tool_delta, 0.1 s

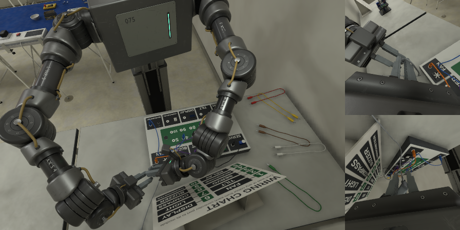R -140 668 186, 51 64 57, -75 1 67, 22. L -121 644 199, -82 56 6, 38 46 81, 11. Base. Camera 831, -5 82 57, 100 6 0

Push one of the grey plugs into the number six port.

R500500500 L500500500500500500489 B500500500
